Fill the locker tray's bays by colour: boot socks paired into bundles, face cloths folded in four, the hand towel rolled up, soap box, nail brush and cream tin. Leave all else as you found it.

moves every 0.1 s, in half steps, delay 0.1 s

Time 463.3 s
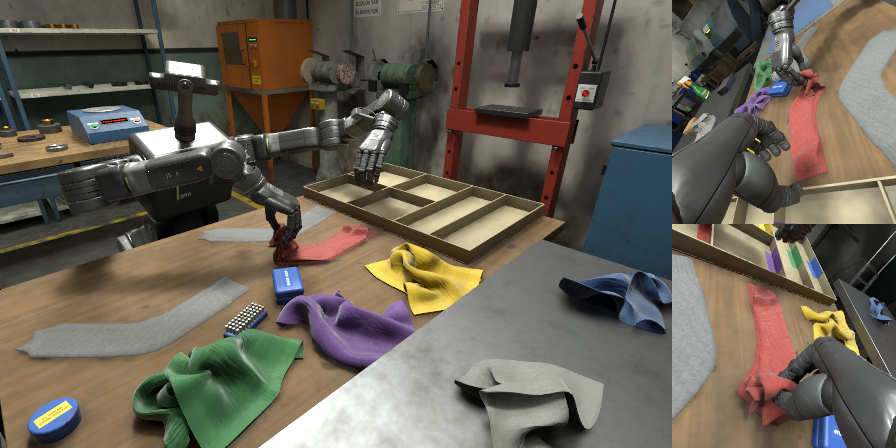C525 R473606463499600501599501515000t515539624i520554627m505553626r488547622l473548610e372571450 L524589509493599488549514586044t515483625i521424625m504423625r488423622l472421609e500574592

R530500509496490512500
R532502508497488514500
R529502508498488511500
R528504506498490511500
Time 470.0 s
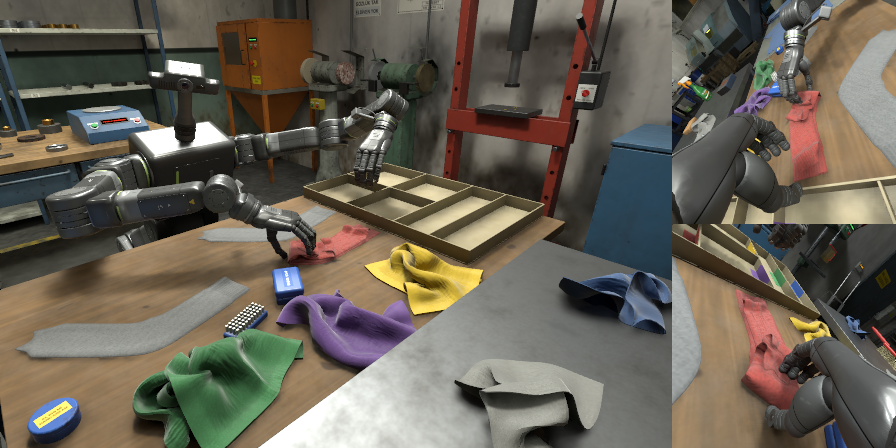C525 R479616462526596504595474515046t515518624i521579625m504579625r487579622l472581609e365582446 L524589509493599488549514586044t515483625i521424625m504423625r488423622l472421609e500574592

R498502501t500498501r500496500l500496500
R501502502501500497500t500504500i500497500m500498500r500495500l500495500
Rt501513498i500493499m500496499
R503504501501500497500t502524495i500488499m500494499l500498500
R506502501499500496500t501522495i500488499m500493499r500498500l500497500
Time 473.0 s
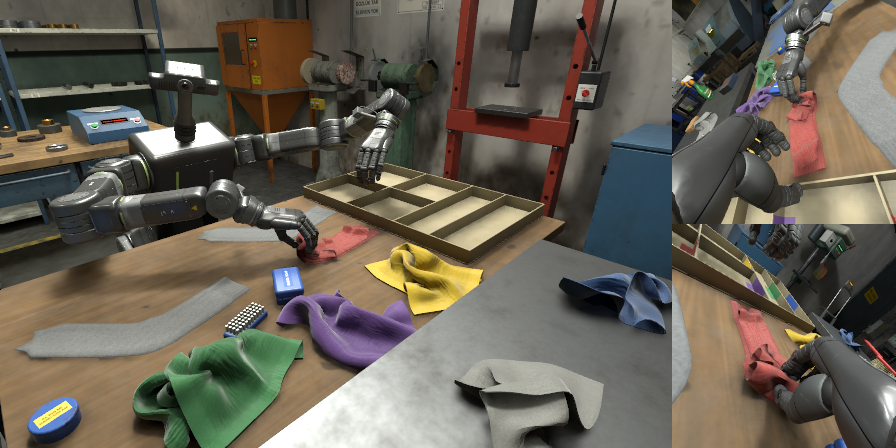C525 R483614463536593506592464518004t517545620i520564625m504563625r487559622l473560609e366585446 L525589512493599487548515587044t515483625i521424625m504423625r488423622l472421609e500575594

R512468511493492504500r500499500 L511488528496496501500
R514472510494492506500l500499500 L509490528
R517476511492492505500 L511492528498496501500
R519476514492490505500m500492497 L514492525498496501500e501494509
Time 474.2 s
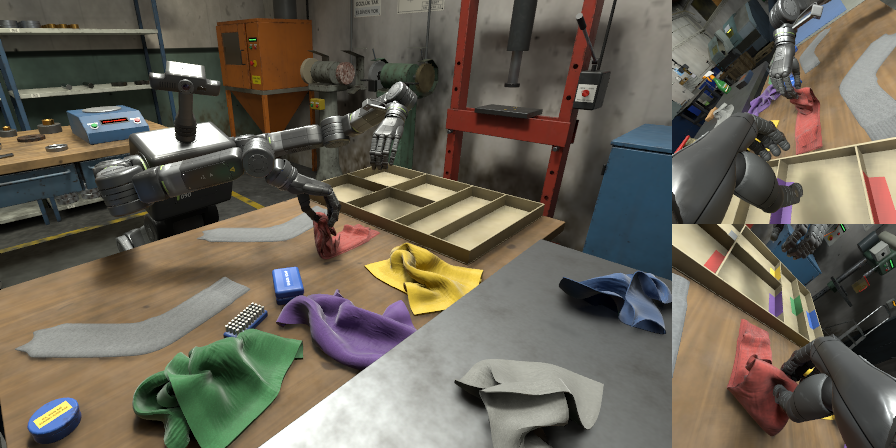C525 R496602472522597492589483542003t517545621i520564625m504562625r487557622l473559609e387575457 L535584528491598481540521589044t515483625i521424625m504423625r488423622l472421609e501574605

R518502517488486508500
R518504520488488508500t501520490i500481493m500491496l500499500
R516504521487488506500r500499500
R516504521487486506500
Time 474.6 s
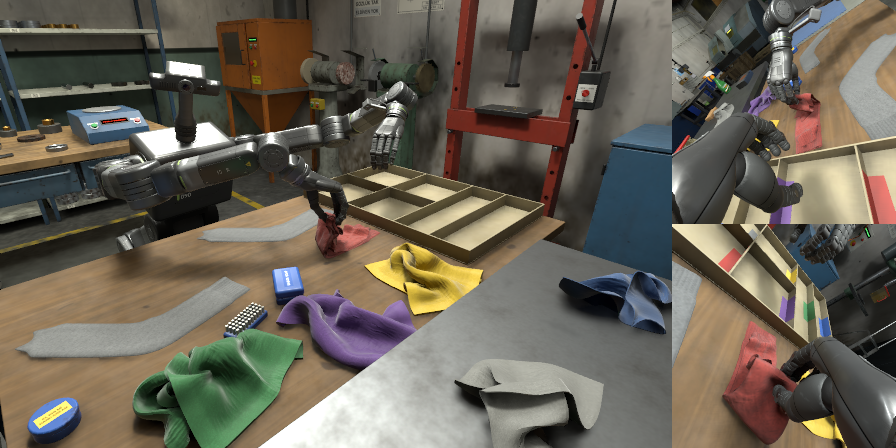C525 R500603476518597486585492552003t518544621i520564626m504561625r487556622l473558609e395573463 L535584528491598481540521589044t515483625i521424625m504423625r488423622l472421609e501574605

R516506518487486506500
R516508518489488505500
R513510516492490505500
R511514517494490506500i501481493
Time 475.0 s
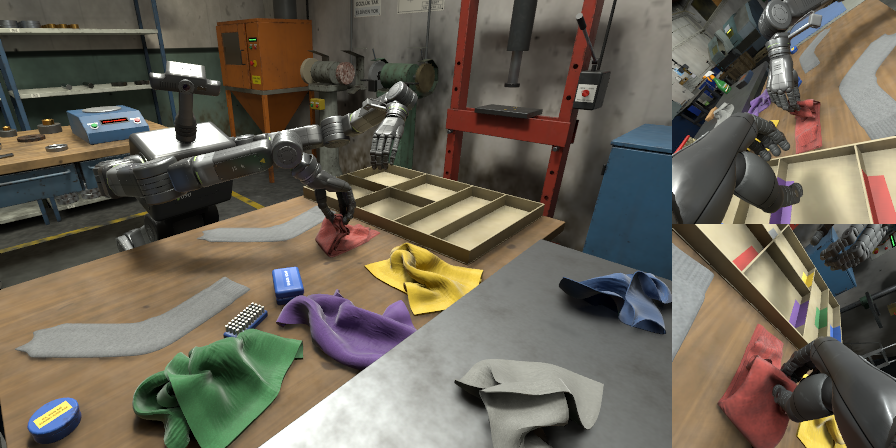C525 R504605479515597480580500560003t518544621i520564626m503561625r487556622l473558609e401573470 L535584528491598481540521589044t515483625i521424625m504423625r488423622l472421609e501574605

R511518517494492506500
R511520517494492506500
R510520515494492506500t500521490
R509516513496494505500i498481493
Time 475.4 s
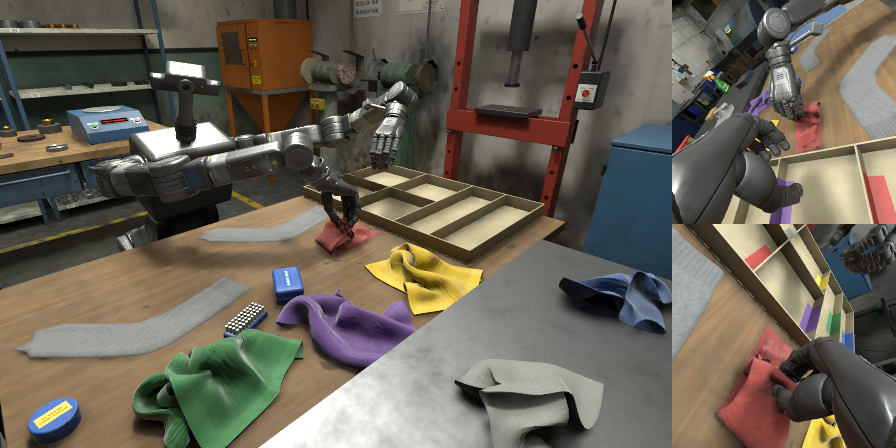C525 R507609482512597477576506565003t519544621i522563626m503561625r487556622l473558609e407574476 L535584528491598481540521589044t515483625i521424625m504423625r488423622l472421609e501574605

R503508508
Rl500499500
R494498499500500500500i500480493
Ri500480493r500499500
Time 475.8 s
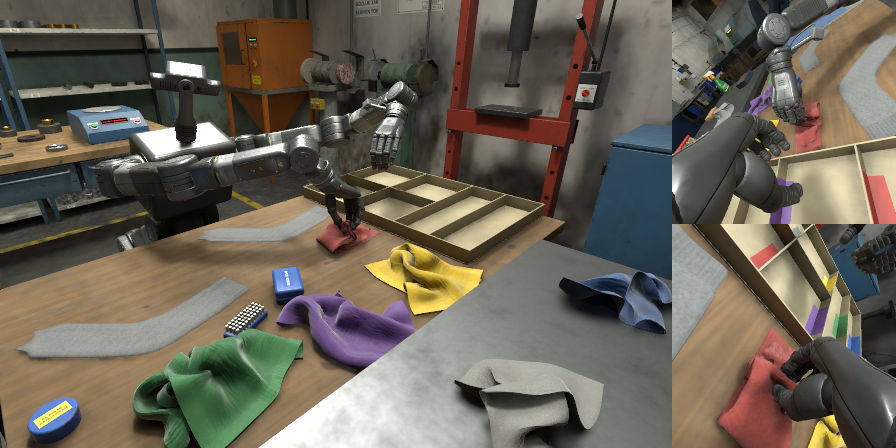C525 R508611484510596476574509566003t519544622i520564626m503561625r487556622l473557609e410575480 L535584528491598481540521589044t515483625i521424625m504423625r488423622l472421609e501574605

Rm501491497
hold
Rt500521489m501491496
Rt500522489m501491496 L494496499
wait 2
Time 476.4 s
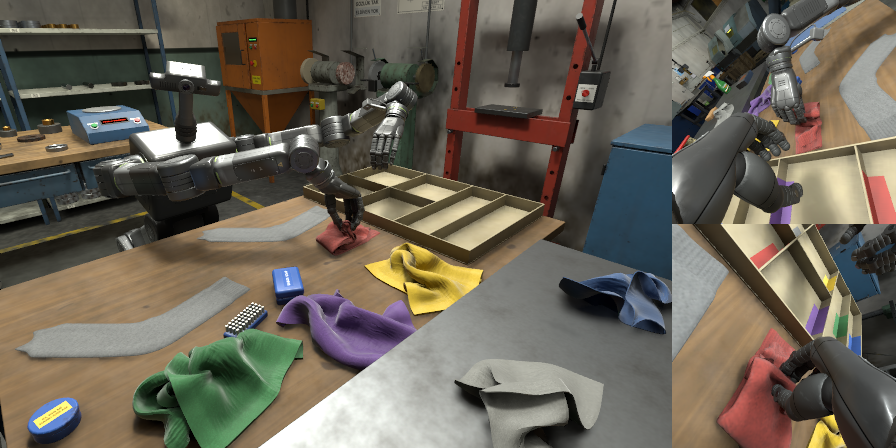C525 R508611484510596476574509566002t519544622i521564626m504560625r487555622l473557609e410575480 L535584528491598481540521589044t515483625i521424625m504423625r488423622l472421609e501574605

hold
R496500501
R496504501
R497506502
R498504501
R499502503t498514493i499483494m500493497r500501500l500501500
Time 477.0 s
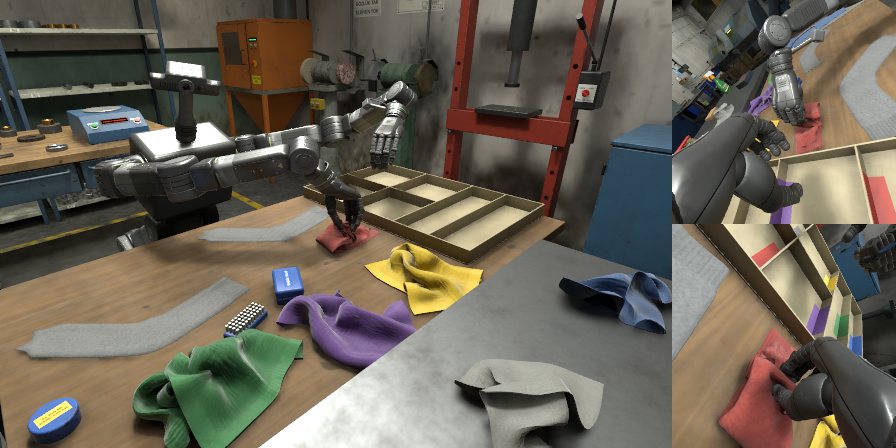C525 R508612484510596476574509566002t519544622i521564626m504560625r487555622l473557609e410575480 L535584528491598481540521589044t515483625i521424625m504423625r488423622l472421609e501574605

R499500506t497500500i499491498m500498499r500504500l500505500
R500498507t496485503i500501499m500505500r501507499l500510500
R502496506t496488503i500498499m500501500r500506500l500506500
R499490506t497484502i500505500m500507500r500508500l500508500e507492515
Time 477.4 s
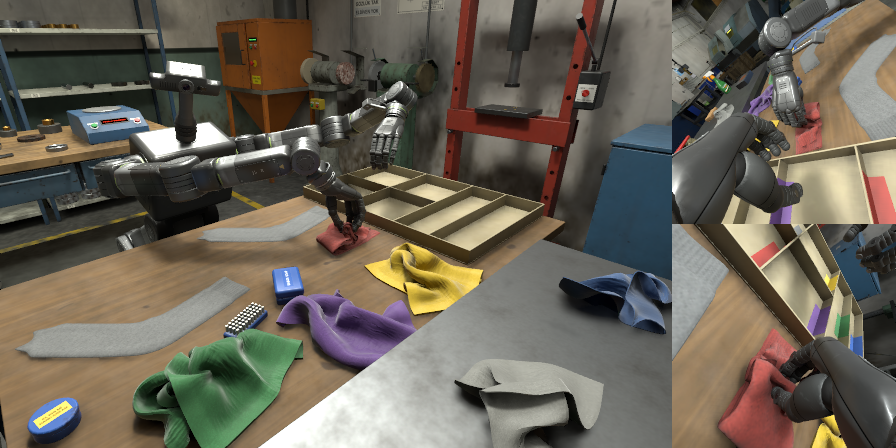C525 R508612484510596476574509566005t518542622i521563626m504560625r487557622l473559609e411576481 L535584528491598481540521589044t515483625i521424625m504423625r488423622l472421609e501574605

R494484502t498491501i500501500m500501500r500503500l500502500e501488509
R486470497505504497500t499489500i500506500m500506500r500507500l500507500
R480458494511510495500t500500499i500501500m500501500r500502500l500501500
R471452492513514494500t501497499i500506500m500506500r500507500l500506500
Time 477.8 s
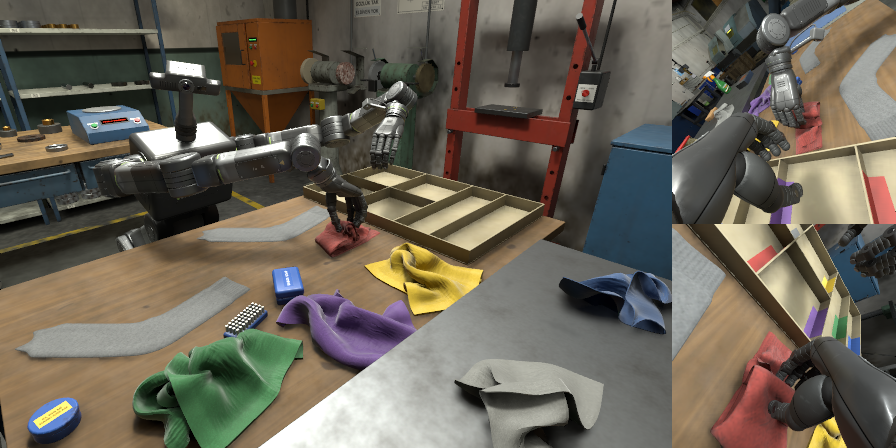C525 R508609485511597477575508566026t514525625i521565625m504565625r488565622l472568609e410573481 L535584528491598481540521589044t515483625i521424625m504423625r488423622l472421609e501574605

R465450490513514494500t501494500i500509500m500509500r500509500l500509500
R455458482511514495500i500509500r500509500
R446470476509514496500t500495500
R439478473509514499500e440490448 L494498494
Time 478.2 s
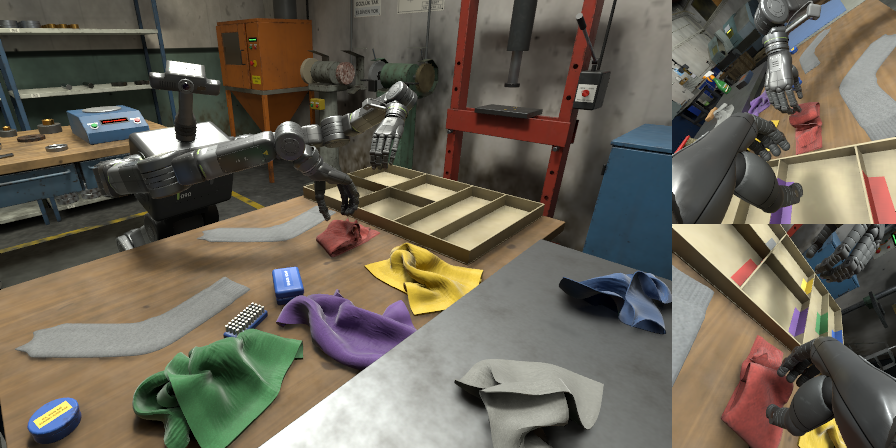C525 R502600483513598484581499558041t515519625i521574626m504575625r488575622l472577609e402570471 L535584528491598481540521589044t515483625i521424625m504423625r488423622l472421609e501574605

R433482470507516500500m500501500 L490500488t500501500i500499501m500499501r500499500l500499500
R432484468507516500500 L480502477502504496500
R430488469509516499500 L474506467503508493500t500502500i500498500m500498500r500498500l500498500
R431486471508514497500 L470508458503510491500
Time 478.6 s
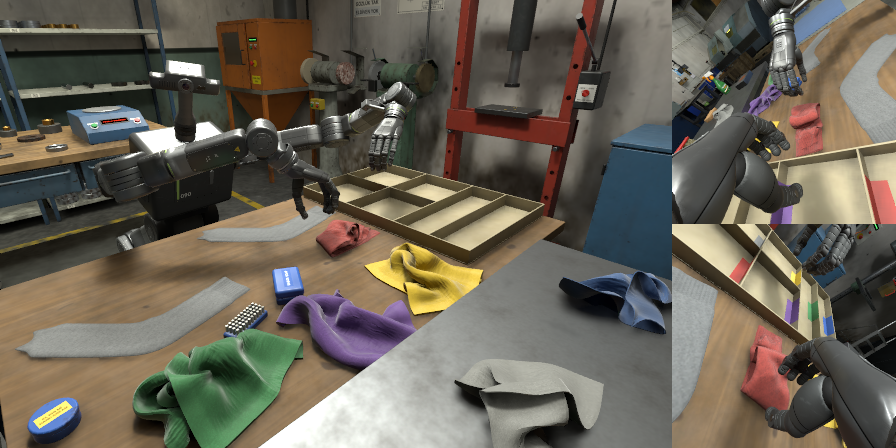C525 R489596476512599488587495549044t515517624i521576626m504577626r488577622l472579609e388568460 L533584526492598482541520589046t515483625i521423626m504422626r487423622l472421609e501574604

R428486470508514497500e431498464 L466510455503508491500t500502500i500498500r500498500l500498500
R430484469509516499500e433496470 L465508454503508491500t500502500i500498500m500499500r500498500l500498500
R429484468507516500500e430498474 L464508452503510491500t500503500i500498500m500498500r500498500l500498500
R432486468507514500500e435502478 L463508450503510491500r500498500l500498500
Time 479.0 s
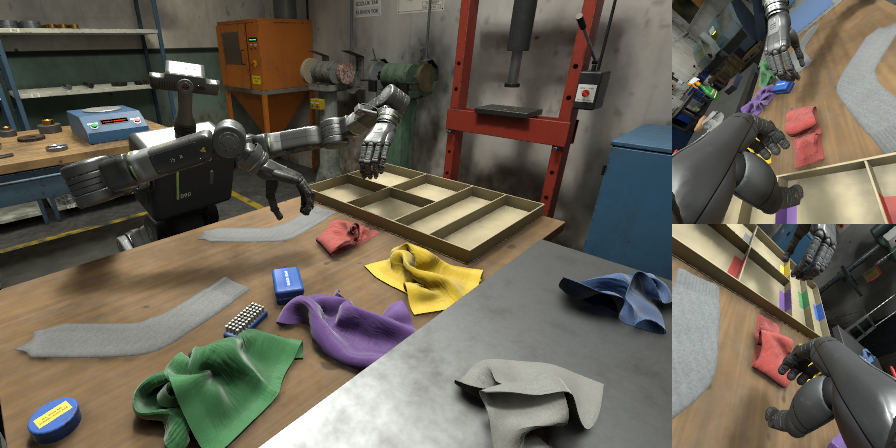C525 R475594470513599492592491538044t515517624i521576626m504577626r488577622l472579609e372567451 L527587516497599485548515586049t515485625i521421626m504421625r487421622l472418609e501574598

R432486468509514499500t500499500i500501500r500501500l500501500 L463508450503510491500t500502500i500498500m500498500r500498500l500498500
R432486468509516499500 L462512453503510491500m500498500r500498500e493494464
R432484468507516500500 L462512453503510491500t500502500i500498500m500498500r500498500l500498500
R432482468507514500500 L463510455503508491500i500498500m500498500r500498500
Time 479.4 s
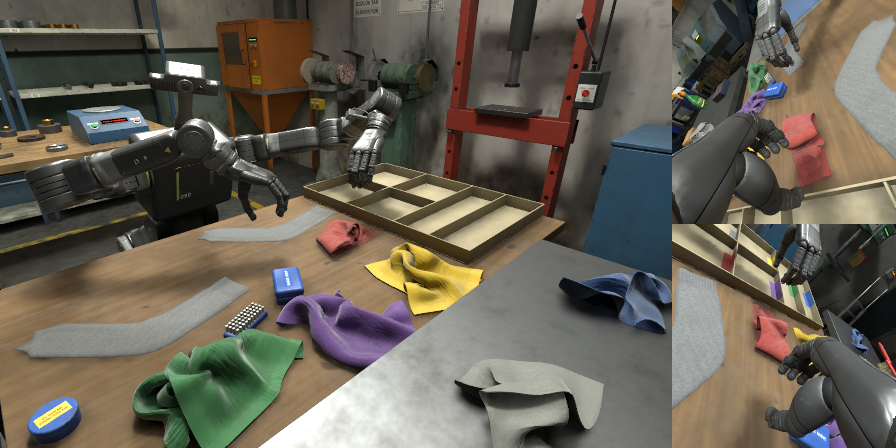C525 R461591463513599496596488527045t515517624i521577626m504577626r487578622l472579609e357568447 L520589506503599488555509583054t514487625i521419626m504419625r487418622l472416609e499574591

R430484469508514497500 L464512452503508491500t501503500i500498500m500498500r500498500l500498500
R432486468508516497500 L465512454503510491500i500498500m500498500r500498500
R438488471507514500500e442502499 L464510456503510491500
R460492483504508499500e465500501 L478504474
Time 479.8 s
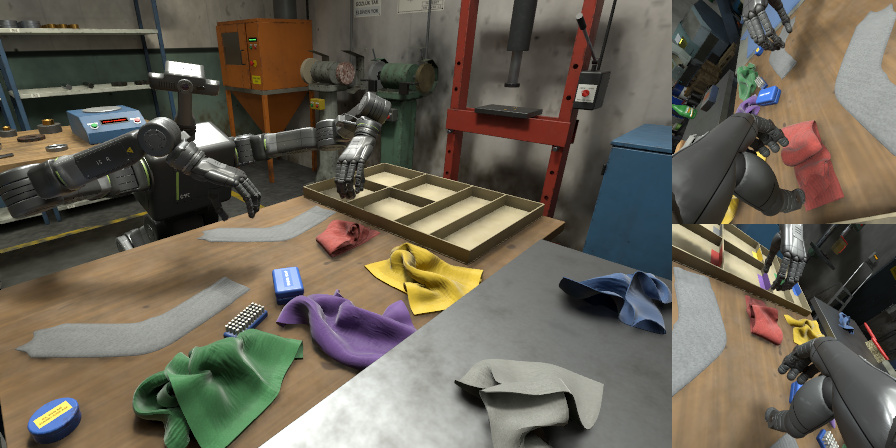C525 R448589457514599500597486517045t515516624i521577626m504577626r487578622l472580609e343570445 L514592497508599490560503580058t515490625i521417626m504417625r487416622l472414609e497573583

hold
L499498503
R502500503499500503500
L499498503
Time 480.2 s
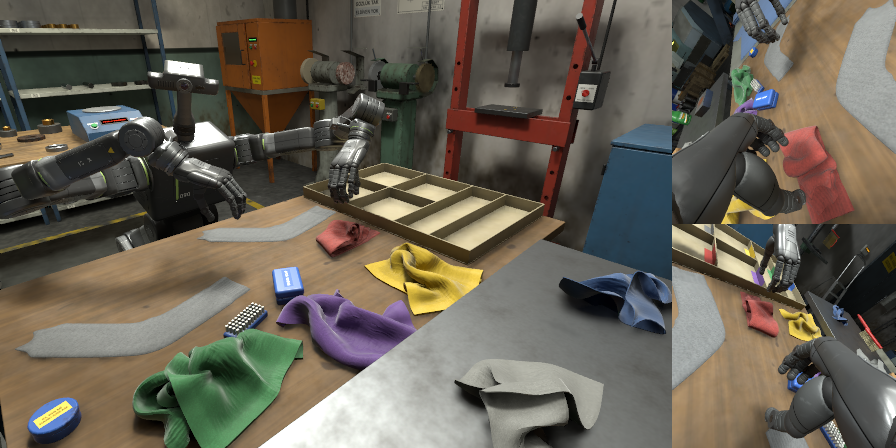C525 R442588454515599502598485512045t515516624i521577626m504577626r487578622l472580609e337570445 L511593492511599491563500578060t515491625i521416626m504416625r487415622l472413609e496572580

hold
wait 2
R499496503 L499498503
L501498504
hold
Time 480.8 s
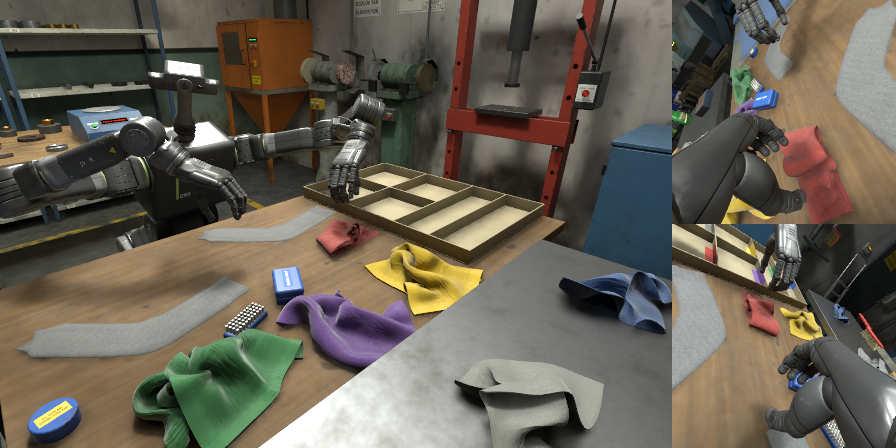C525 R442588454514599502598486512045t515516624i521577626m504577626r487578622l472580609e338570445 L511593492511599491563500578060t515491625i521416626m504416625r487415622l472413609e496572580

R501498502
hold
R499498503
L502506503499502503500t500499500r500503500l501503500
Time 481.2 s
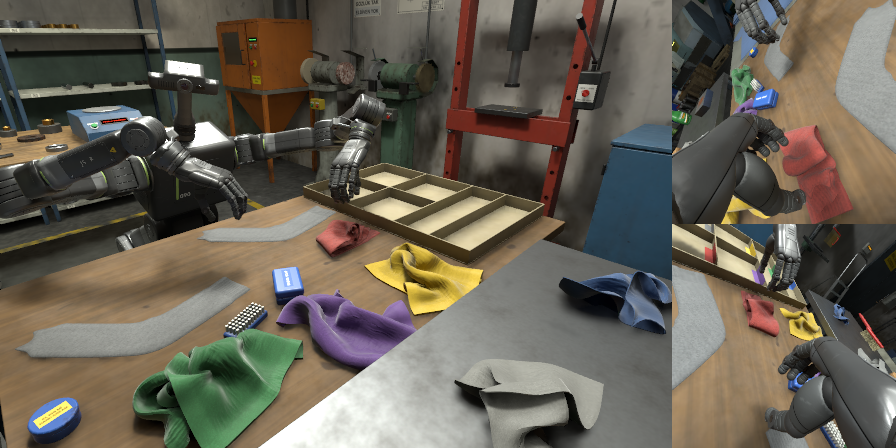C525 R442588454514599502598486512045t515516624i521577626m504577626r487578622l472580609e338570445 L511593492511599491563500578060t515491625i521416626m504416625r487415622l472413609e496572580

L510520508497504507500t500493500i500503500m500502500
L517532511498506511500t500498500i500502500r500502500l500502500
L519538511498508511500t500496500i500505500m500505500r500505500l500504500
L518536510498508511500t500496500i500505500m500505500r500505500l500505500
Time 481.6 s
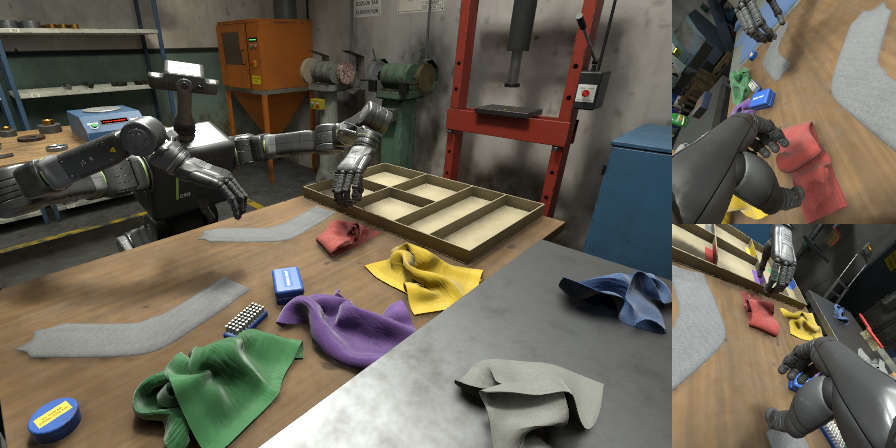C525 R442588454514599502598486512045t515516624i521577626m504577626r487578622l472580609e338570445 L513598494505599489565505575054t515487625i521418626m504417625r487418622l473416609e497575580

L518536510498506511500i500505500m500505500r500505500
L521536510499506513500t500496500i500505500m500505500r500505500l500505500
L521536510499506513500t499496500i500505500m500505500r500505500l500505500
L517534508498506508500t499496500i500506500m500505500r500505500l500505500
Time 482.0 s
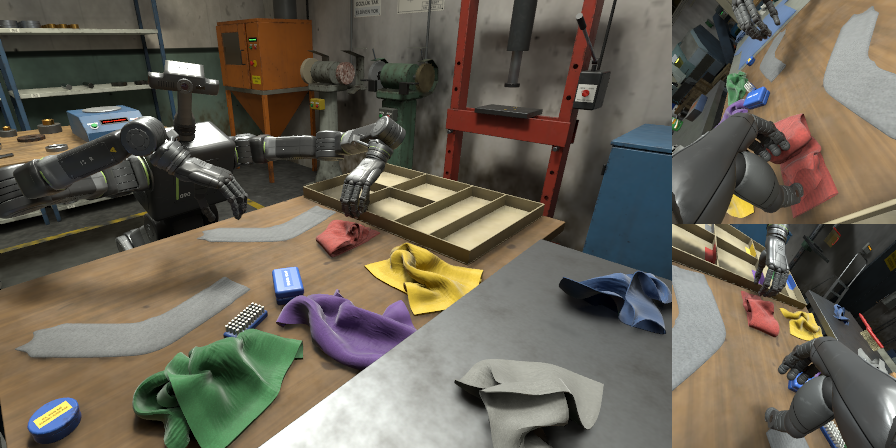C525 R442588454514599502598486512045t515516624i521577626m504577626r487578622l472580609e338570445 L517605495497599488568511572045t516483625i521423626m504423625r487424622l473422609e497580578

L507530503t500496500m500505500r500504500
L498526501m500501500
L497526502500500500500t501490498i500506499m500502500l500501500e502510503
L498524504t500498499i500502499m500501500r500502500l500502500
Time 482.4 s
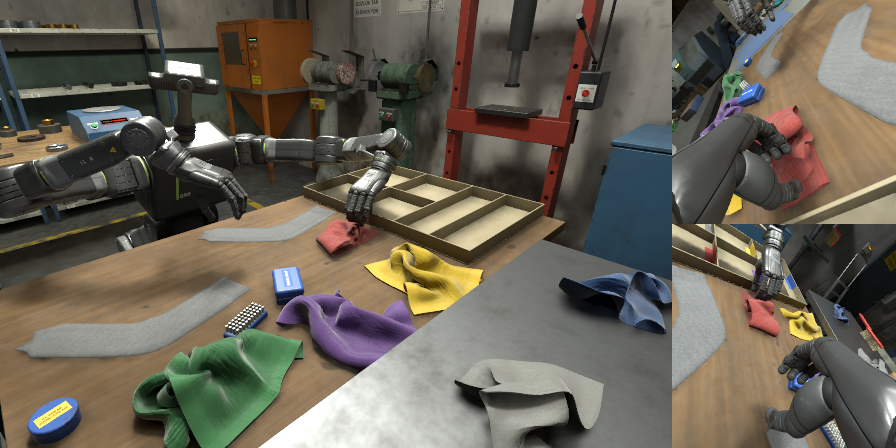C525 R442588454514599502598486512045t515516624i521577626m504577626r487578622l472580609e338570445 L519613495493599487570514570035t515478625i521429626m504428625r487429622l473427609e497584576

L498520504t500493498i500505499m500503499r500506500l500506500
L497516502t499503501i500497500m500501500r500499500l500499500
L497514502i500497501r500498500l500498500
L497512502t500504501m500499501
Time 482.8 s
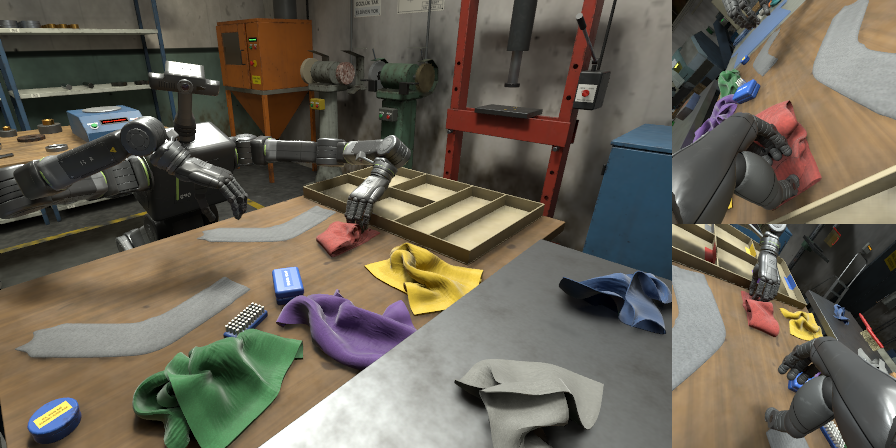C525 R442588454514599502598486512045t515516624i521577626m504577626r487578622l472580609e338570445 L519617495493599487570514570026t515473623i521433625m504431625r487433622l472430609e498586578

hold
Li500499500
Lt501503501
Lt501504501
hold
Lt501505501
Lt501504501r500501500
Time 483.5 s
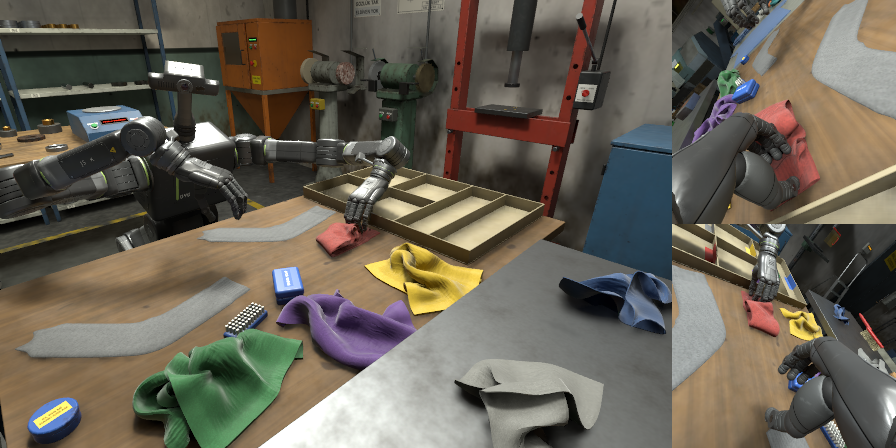C525 R442588454514599502598486512045t515516624i521577626m504577626r487578622l472580609e338570445 L518618495493599487570514570030t515475624i521430625m504430625r487429622l472427609e498587578

Lt501501500r500505500l500505500
L498506501499500503500t501493498i500504499m500502499r500506500l500506500
L498508501498500504500t502483496i499509498m500505499
L496506501496500505500t503474491i499514496m500508497
L496504501495500503500t503477491i499513496m500507498l500501500
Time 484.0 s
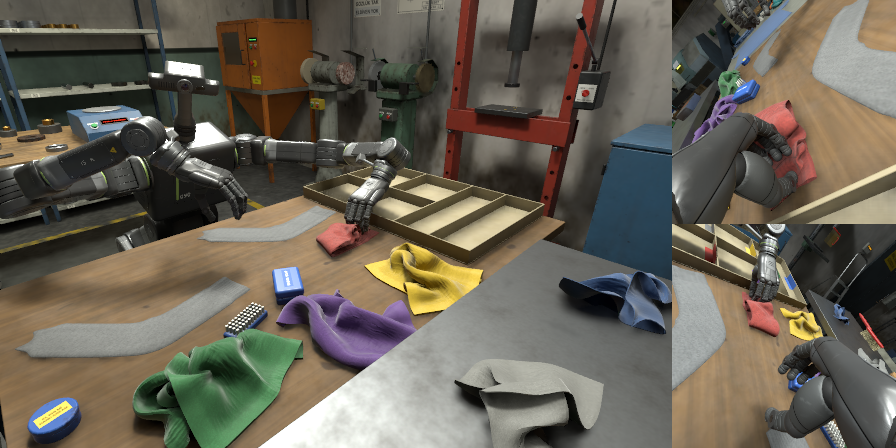C525 R442588454514599502598486512045t515516624i521577626m504577626r487578622l472580609e338570445 L518618495491599486570516570016t516464622i521435624m504433624r487435622l472433609e498587578

L498502501497500502500t502484494i500512497m500507499r500503500l500503500
L498502501498500504500
L497502502498500504500i500511497m500505499r500503500l500504500
L496504501498498504500t501488495i499512496m501506498r500504500l500504500
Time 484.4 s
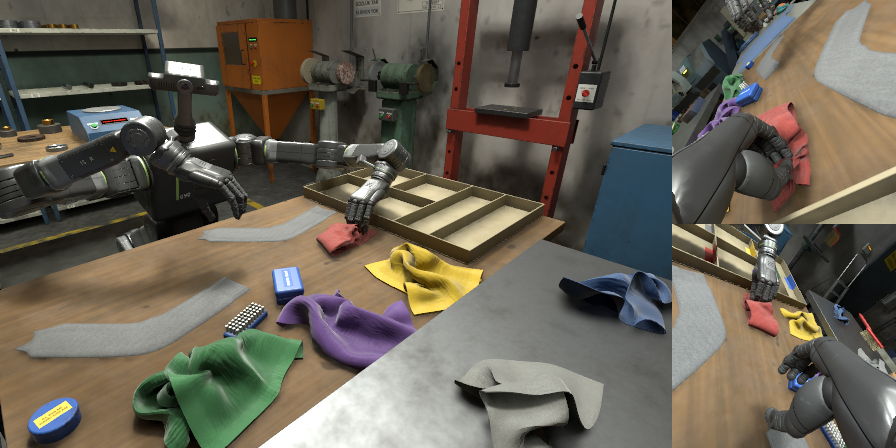C525 R442588454514599502598486512045t515516624i521577626m504577626r487578622l472580609e338570445 L518618495489598483569520569000t517453618i521439624m504438624r487437622l472435609e498588579

L497502499497498502500i499513496m501506498l500504500
L497502499497500502500t501487494r500503500
L494504499498500504500i500514496m500506499r500502500l500502500
L494504499498500504500t501486493i500514495r500502500l500502500
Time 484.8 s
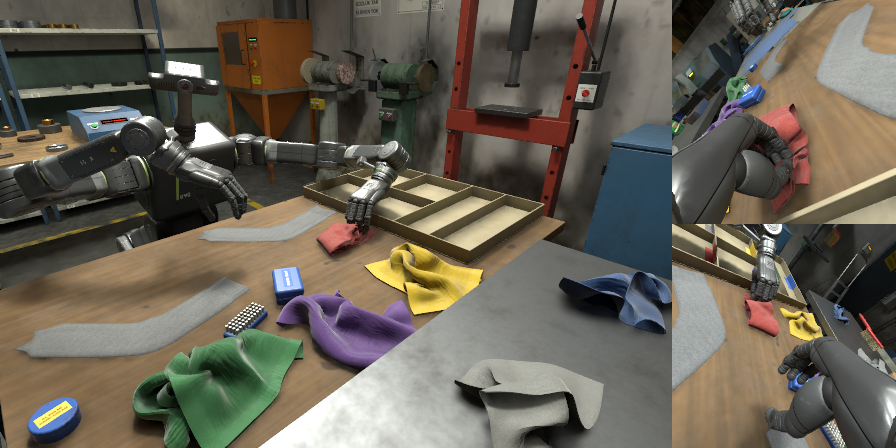C525 R442588454514599502598486512045t515516624i521577626m504577626r487578622l472580609e338570445 L517618494487597481568523569000t517453619i520440624m505440623r487441622l472440609e498589579

Li500514495m500506498
Lt501485493i499515495m500506498r500502500l500502500
Lm500506498
Lt501484493
Lt501483492i500516494m500507498r500502500l500501500
Ll500501500
Lt501483492l500502500
Lm501507497r500501500
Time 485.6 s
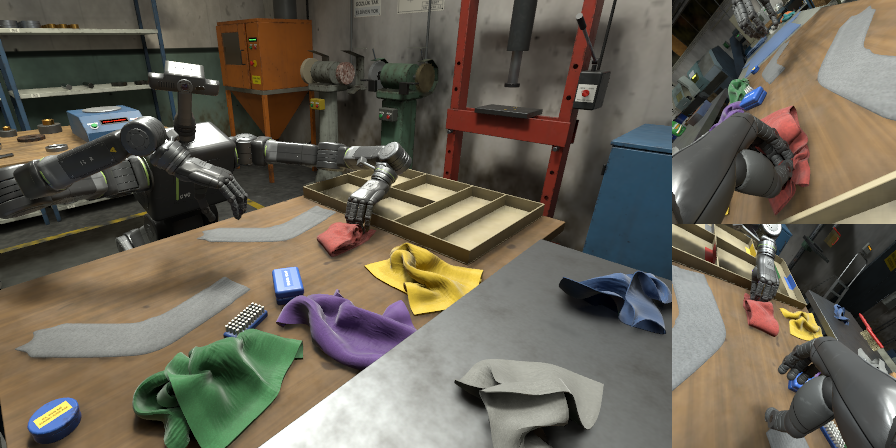C525 R442588454514599502598486512045t515516624i521577626m504577626r487578622l472580609e338570445 L517618494485597479568525569000t518453620i522440625m504443624r487446622l472444609e498590579

Lt501482491i499517493m501507497r500501500
L498496501502500496500
L496484498502500492500
L492476495502498489500r500501500
L490470495501498487500m500506497
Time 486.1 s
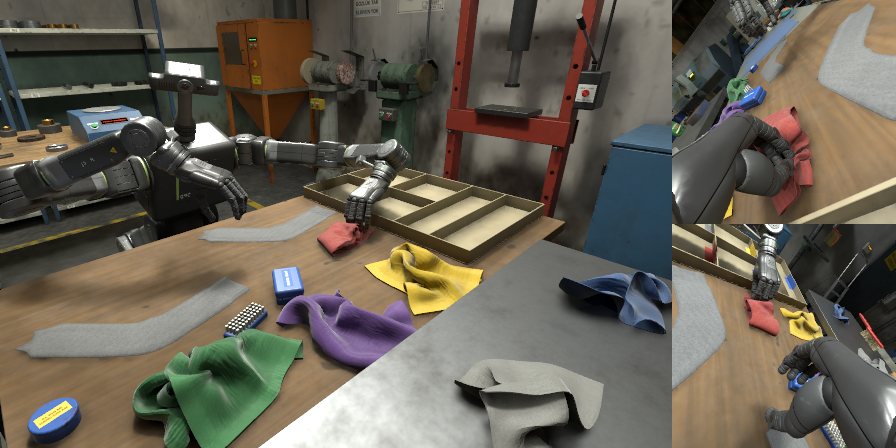C525 R442588454514599502598486512045t515516624i521577626m504577626r487578622l472580609e338570445 L517616493489597480569522569000t519453620i523440625m504445624r487446622l472445609e498589579

L487470494503500486500t500482491i497518493l501501500
L483474489505502485500
L480478484506502484500
L479480483505502482500t501482491m501505498r500501500
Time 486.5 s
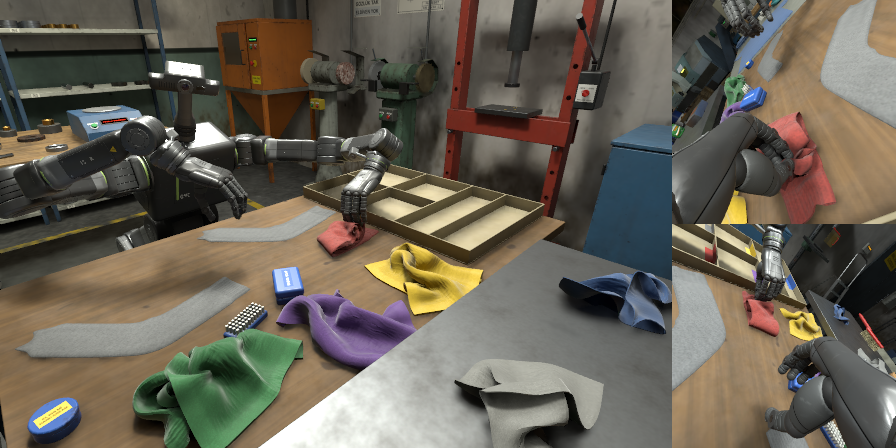C525 R442587454514599502598486512045t515516624i521577626m504577626r487578622l472580609e338570445 L515611491499599483571513570000t518452620i520440626m504446623r487447622l473445609e498585579

L481482481505502482500
L483484485505502482500i500519493
L481488486505504485500e491478482
L481492486505504485500l500501500
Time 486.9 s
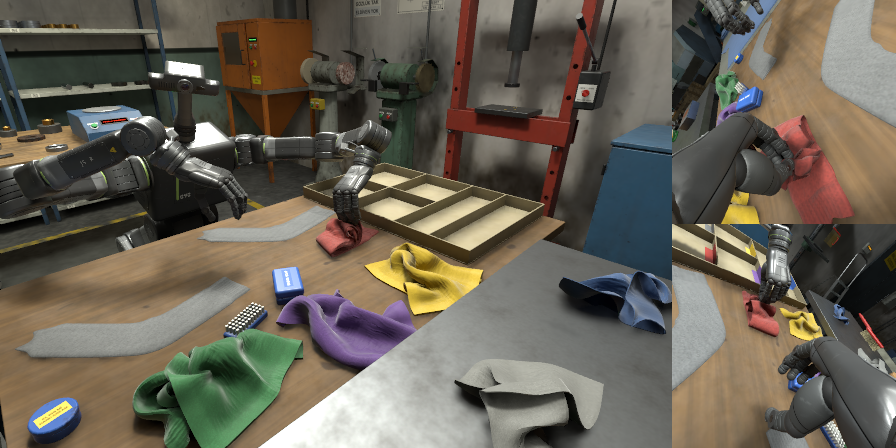C525 R442588454514599502598486512045t515516624i521577626m504577626r487578622l472580609e338570445 L512608487511599487573501569000t518452621i521440626m504446624r487448622l473446609e497581576

L483496485506504487500t500481490
L483500485506504487500
L483502485506504487500m500505498r500501500
L484502487505504485500i498519492
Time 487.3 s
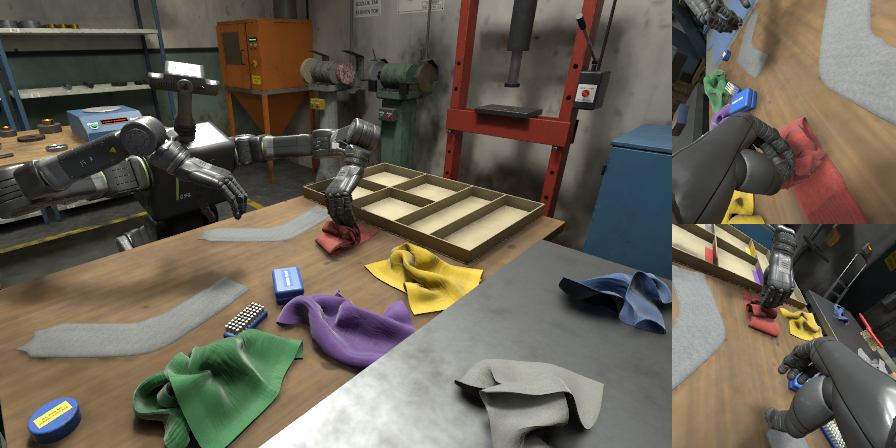C525 R442588454514599502598486512045t515516624i521577626m504577626r487578622l472580609e338570445 L509608484520598491574491566000t519452621i522440626m504446624r487448622l473447609e495577573

L484500487505504485500
L484502487506504487500m500505497
L487502492505502490500
L493500497m501505498
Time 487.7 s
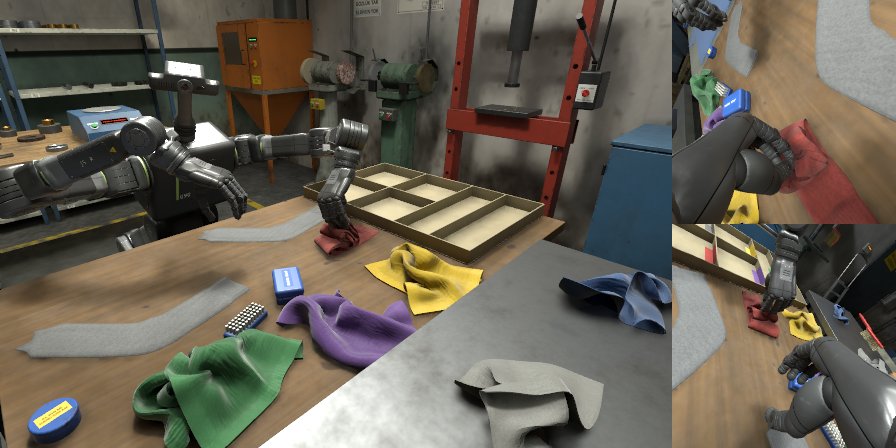C525 R442588454514599502598486512045t515516624i521577626m504577626r487578622l472580609e338570445 L506609481530595494575481564000t519452620i523441626m504447623r487449622l473447609e493576570

hold
hold
hold
hold
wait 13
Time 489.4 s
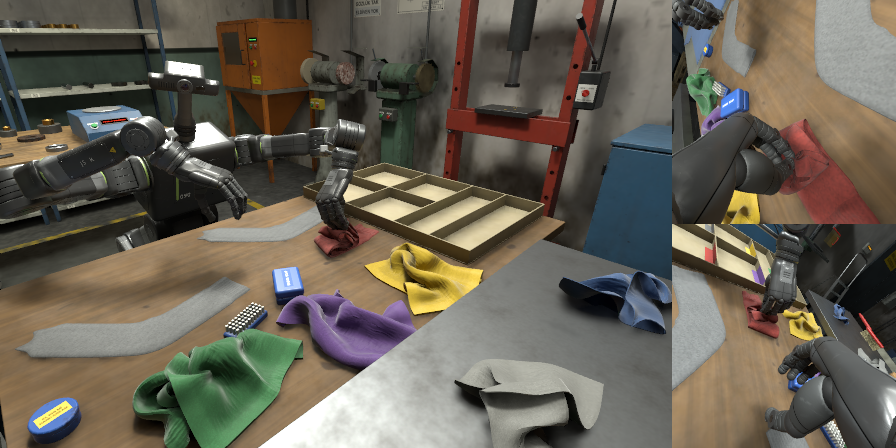C525 R442588454514599502598486512045t515516624i521577626m504577626r487578622l472580609e338570445 L506609481531595495574479564000t519452620i523441626m505447624r487449622l473447609e492575569

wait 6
L494502499
L490506495
L488508493
L490506495
L491504497t499489495i497514495m500502499r500498500l499499500
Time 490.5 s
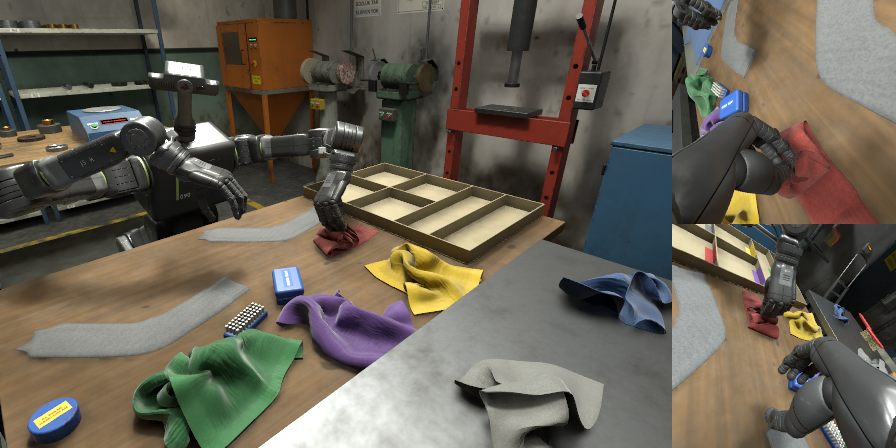C525 R442588454514599502598486512045t515516624i521577626m504577626r487578622l472580609e338570445 L504610479531595495574479564000t519452620i523441626m505447624r487449622l473447609e492576568

L493502497t497502501i498506498m499497501r500494500l499495500
L493500497t496516504i499497500m499490502r500487500l500489500
L493498497t496514504i500501500m500493502r500494500l500494500
L494492499t497519503i500494500m500490501r500492500l500493500
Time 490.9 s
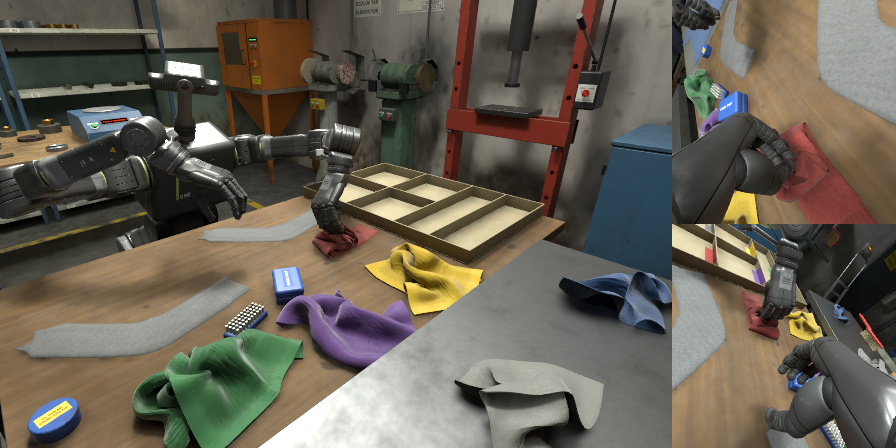C525 R442588454514599502598486512045t515516624i521577626m504577626r487578622l472580609e338570445 L503611478531595495574479564000t518453621i521441626m504446624r487445622l472444609e492576567

L499486503499500503500t499506501i500497500m500498500r500499500l500498500
L504478507498498508500t500507500i500491499m500494500r500494500l500493500
L508470512495496515500t501499500i500497500m500499500r500499500l500498500
L514464517493494519500t500505500i500494500m500494500r500494500l500493500
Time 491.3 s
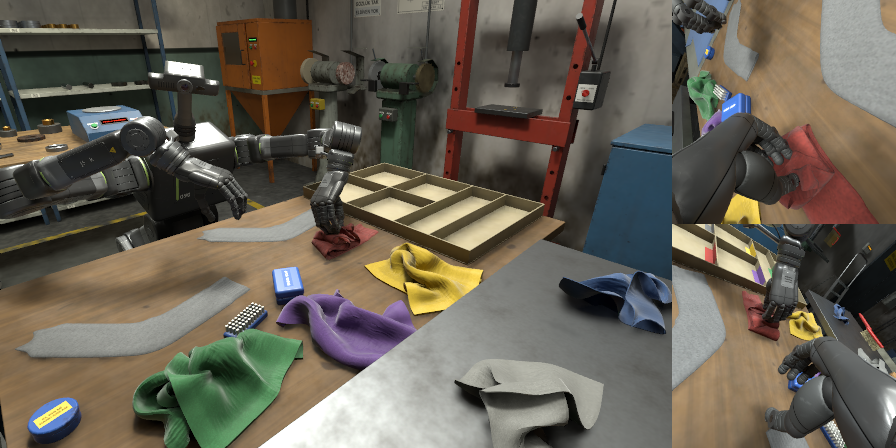C525 R442588454514599502598486512045t515516624i521577626m504577626r487578622l472580609e338570445 L503608478528596495574481564019t515471625i521437625m504437625r487437622l472435609e491576567

L519464521494494520500r500495500
L524474525496496517500e502492506
L526484529498496511500
L530492535501496509500
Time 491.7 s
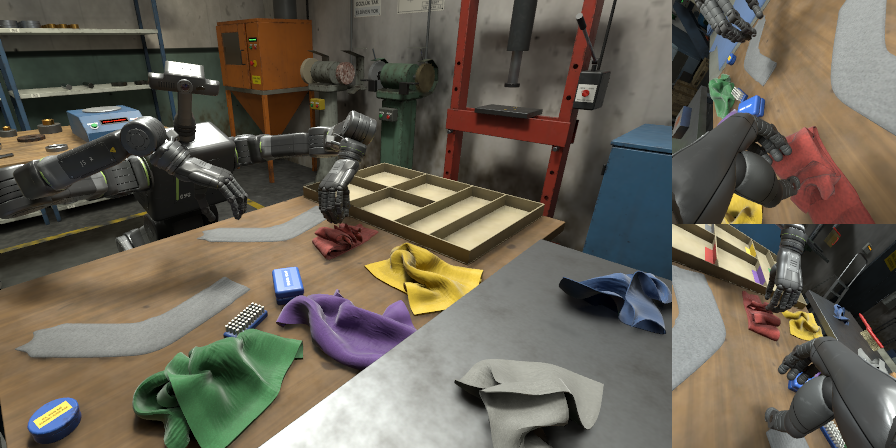C525 R442588454514599502598486512045t515516624i521577626m504577626r487578622l472580609e338570445 L506602481516598492574494567029t515475625i521431625m504431625r487431622l472429609e492575569

L534498538501496509500
L532504539499498510500
L530510538499498510500
L525518531502496511500
